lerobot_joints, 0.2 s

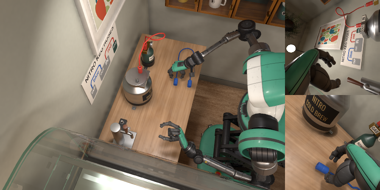R joints 55 76 -60 125 45 -60 54, 486 -266 67, 0 0 -100, 100 3 0, 41, tips 15 19 125, 23 75 125, 6 75 125, -10 40 66, -22 39 59. L joints -12 13 -1 129 -33 18 -4, 496 172 221, 99 10 7, -2 72 -70, 42, tips 15 -18 125, 23 -75 126, 6 -75 126, -10 -40 66, -21 -39 60. Torso joints 204. Base. Camera 424 642 1441, 15 -47 -87, -97 -23 -5
{"right_j1.pos": 54.8, "right_j2.pos": 76.3, "right_j3.pos": -59.6, "right_j4.pos": 124.6, "right_j5.pos": 44.6, "right_j6.pos": -59.7, "right_j7.pos": 54.3, "right_grip.pos": 43, "right_thumb_x.pos": 14.9, "right_thumb_y.pos": 18.5, "right_thumb_z.pos": 124.6, "right_index_x.pos": 23.4, "right_index_y.pos": 74.9, "right_index_z.pos": 125.1, "right_middle_x.pos": 5.8, "right_middle_y.pos": 75.2, "right_middle_z.pos": 125.3, "right_ring_x.pos": -10.1, "right_ring_y.pos": 40.1, "right_ring_z.pos": 65.8, "right_little_x.pos": -21.6, "right_little_y.pos": 39.3, "right_little_z.pos": 59.4, "left_j1.pos": -12.3, "left_j2.pos": 12.6, "left_j3.pos": -1.2, "left_j4.pos": 129.2, "left_j5.pos": -33.3, "left_j6.pos": 18.4, "left_j7.pos": -3.8, "left_grip.pos": 44, "left_thumb_x.pos": 15.0, "left_thumb_y.pos": -18.3, "left_thumb_z.pos": 124.7, "left_index_x.pos": 23.2, "left_index_y.pos": -75.0, "left_index_z.pos": 125.7, "left_middle_x.pos": 6.0, "left_middle_y.pos": -75.3, "left_middle_z.pos": 125.6, "left_ring_x.pos": -9.8, "left_ring_y.pos": -40.3, "left_ring_z.pos": 66.1, "left_little_x.pos": -21.4, "left_little_y.pos": -38.6, "left_little_z.pos": 59.9, "t1.pos": 204.1, "forward.pos": 0.0, "left.pos": 0.0, "turn_left.pos": 0.0}

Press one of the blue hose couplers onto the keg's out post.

{"right_j1.pos": 52.6, "right_j2.pos": 74.9, "right_j3.pos": -60.8, "right_j4.pos": 122.8, "right_j5.pos": 41.1, "right_j6.pos": -57.6, "right_j7.pos": 55.5, "right_grip.pos": 43, "right_thumb_x.pos": 14.7, "right_thumb_y.pos": 18.5, "right_thumb_z.pos": 124.8, "right_index_x.pos": 23.7, "right_index_y.pos": 74.2, "right_index_z.pos": 124.5, "right_middle_x.pos": 5.8, "right_middle_y.pos": 75.1, "right_middle_z.pos": 125.3, "right_ring_x.pos": -10.2, "right_ring_y.pos": 40.2, "right_ring_z.pos": 65.5, "right_little_x.pos": -21.3, "right_little_y.pos": 39.3, "right_little_z.pos": 59.6, "left_j1.pos": -12.3, "left_j2.pos": 12.6, "left_j3.pos": -1.1, "left_j4.pos": 129.2, "left_j5.pos": -33.3, "left_j6.pos": 18.4, "left_j7.pos": -3.8, "left_grip.pos": 43, "left_thumb_x.pos": 15.1, "left_thumb_y.pos": -18.3, "left_thumb_z.pos": 124.7, "left_index_x.pos": 23.1, "left_index_y.pos": -75.1, "left_index_z.pos": 125.6, "left_middle_x.pos": 6.0, "left_middle_y.pos": -75.4, "left_middle_z.pos": 125.5, "left_ring_x.pos": -9.9, "left_ring_y.pos": -40.3, "left_ring_z.pos": 65.7, "left_little_x.pos": -21.2, "left_little_y.pos": -38.6, "left_little_z.pos": 59.9, "t1.pos": 204.1, "forward.pos": 0.1, "left.pos": 0.2, "turn_left.pos": 0.0}
